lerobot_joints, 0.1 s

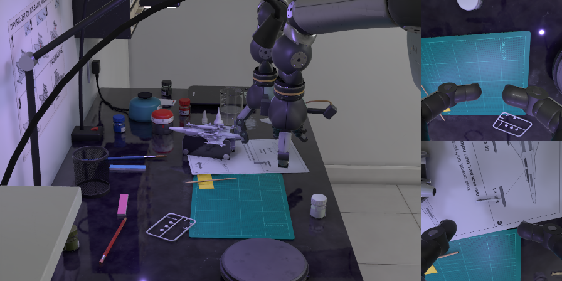R joints 108 22 -115 108 -68 11 -4, 475 -85 825, -2 -1 -100, -100 3 2, 61, tips 0 -46 144, 23 103 129, 0 32 132, -23 100 132. L joints 125 44 -123 122 -66 19 65, 456 205 903, -1 -8 -100, 17 98 -8, 19, tips 0 19 129, 23 -102 129, 0 -17 131, -23 -101 131. Torso joints 633. Base. Camera 609 1398 1476, 0 -91 -41, -100 -1 1
{"right_j1.pos": 107.6, "right_j2.pos": 21.6, "right_j3.pos": -115.1, "right_j4.pos": 108.2, "right_j5.pos": -67.9, "right_j6.pos": 11.1, "right_j7.pos": -3.7, "right_grip.pos": 48, "right_thumb_x.pos": 0.0, "right_thumb_y.pos": -46.3, "right_thumb_z.pos": 144.2, "right_index_x.pos": 23.0, "right_index_y.pos": 102.7, "right_index_z.pos": 129.0, "right_middle_x.pos": 0.0, "right_middle_y.pos": 32.0, "right_middle_z.pos": 132.3, "right_ring_x.pos": -23.0, "right_ring_y.pos": 99.8, "right_ring_z.pos": 131.7, "left_j1.pos": 125.5, "left_j2.pos": 44.0, "left_j3.pos": -123.3, "left_j4.pos": 121.5, "left_j5.pos": -66.4, "left_j6.pos": 18.9, "left_j7.pos": 64.9, "left_grip.pos": 15, "left_thumb_x.pos": 0.0, "left_thumb_y.pos": 19.1, "left_thumb_z.pos": 129.2, "left_index_x.pos": 23.0, "left_index_y.pos": -102.4, "left_index_z.pos": 129.1, "left_middle_x.pos": 0.0, "left_middle_y.pos": -17.4, "left_middle_z.pos": 130.8, "left_ring_x.pos": -23.0, "left_ring_y.pos": -100.6, "left_ring_z.pos": 131.0, "t1.pos": 632.9, "forward.pos": 0.0, "left.pos": 0.0, "turn_left.pos": 0.0}

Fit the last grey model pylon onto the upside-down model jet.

{"right_j1.pos": 104.3, "right_j2.pos": 21.0, "right_j3.pos": -116.5, "right_j4.pos": 106.7, "right_j5.pos": -66.3, "right_j6.pos": 8.5, "right_j7.pos": -4.5, "right_grip.pos": 41, "right_thumb_x.pos": 0.0, "right_thumb_y.pos": -37.3, "right_thumb_z.pos": 133.6, "right_index_x.pos": 23.0, "right_index_y.pos": 103.0, "right_index_z.pos": 129.4, "right_middle_x.pos": 0.0, "right_middle_y.pos": 30.8, "right_middle_z.pos": 130.7, "right_ring_x.pos": -23.0, "right_ring_y.pos": 102.3, "right_ring_z.pos": 129.4, "left_j1.pos": 125.7, "left_j2.pos": 44.1, "left_j3.pos": -123.4, "left_j4.pos": 121.4, "left_j5.pos": -66.8, "left_j6.pos": 19.0, "left_j7.pos": 64.5, "left_grip.pos": 15, "left_thumb_x.pos": 0.0, "left_thumb_y.pos": 19.1, "left_thumb_z.pos": 128.6, "left_index_x.pos": 23.0, "left_index_y.pos": -102.5, "left_index_z.pos": 129.0, "left_middle_x.pos": 0.0, "left_middle_y.pos": -16.9, "left_middle_z.pos": 130.8, "left_ring_x.pos": -23.0, "left_ring_y.pos": -103.3, "left_ring_z.pos": 128.4, "t1.pos": 633.0, "forward.pos": 0.0, "left.pos": 0.2, "turn_left.pos": 0.0}
